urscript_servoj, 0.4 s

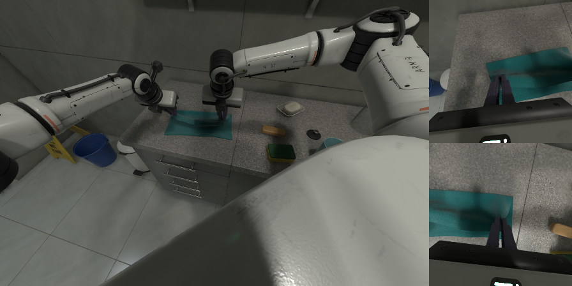R joints 103 50 -111 107 -106 79 -81, 514 -299 69, 26 -22 -94, -65 -76 0, 6. L joints 89 -6 -101 50 86 -50 20, 650 -131 72, 41 -35 -84, -64 -77 0, 7. Torso joints 356. Camera 135 -38 478, 53 -31 -79, -51 -86 0
servoj([1.7892, 0.8780, -1.9384, 1.8594, -1.8458, 1.3814, -1.4192]) # right
rq_move(243) # right
servoj([1.5583, -0.0976, -1.7607, 0.8708, 1.5001, -0.8716, 0.3408]) # left
rq_move(242) # left
set_torso([0.356])

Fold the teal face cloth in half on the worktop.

servoj([1.7823, 0.8743, -1.9374, 1.9227, -1.8601, 1.3958, -1.3522]) # right
rq_move(245) # right
servoj([1.5685, -0.0527, -1.7680, 0.9553, 1.4943, -0.9086, 0.3802]) # left
rq_move(246) # left
